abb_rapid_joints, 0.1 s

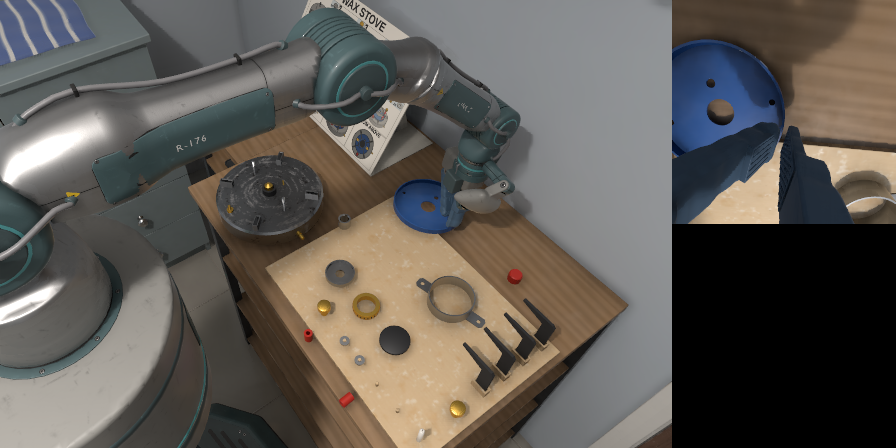R joints 11 84 48 0 54 -171, 708 -130 52, -11 2 -99, -34 -94 2, 7. Torso joints 395. Camera 70 -460 893, 43 45 -78, 72 -69 -1
MoveAbsJ [10.8,84.2,47.6,-0.2,54.2,-171.0], vmax, fine, tool0;
g_MoveTo 7.0;
Set_torso [394.6];

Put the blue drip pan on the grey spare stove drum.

MoveAbsJ [10.7,85.4,46.8,-0.2,53.6,-170.7], vmax, fine, tool0;
g_MoveTo 8.5;
